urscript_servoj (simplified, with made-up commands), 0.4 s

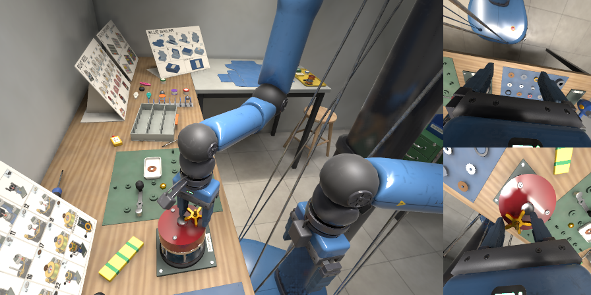R joints -43 2 99 0 -101 170, 351 33 144, 0 0 -100, 79 -61 0, 54. L joints -10 -47 141 0 -94 10, 159 202 192, 0 0 -100, 0 100 0, 94. Torso joints 845. Base. Camera 407 399 645, -22 -76 -61, -97 21 9
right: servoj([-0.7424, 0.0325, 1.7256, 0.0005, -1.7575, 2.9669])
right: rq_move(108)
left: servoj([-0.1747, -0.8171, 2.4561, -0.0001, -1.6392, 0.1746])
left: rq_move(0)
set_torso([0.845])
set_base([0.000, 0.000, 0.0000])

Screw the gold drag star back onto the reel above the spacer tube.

right: servoj([-0.7431, 0.0326, 1.7250, -0.0003, -1.7570, 2.9621])
right: rq_move(70)
left: servoj([-0.1723, -0.8181, 2.4564, 0.0001, -1.6383, 0.1722])
set_base([0.000, 0.000, -0.0001])
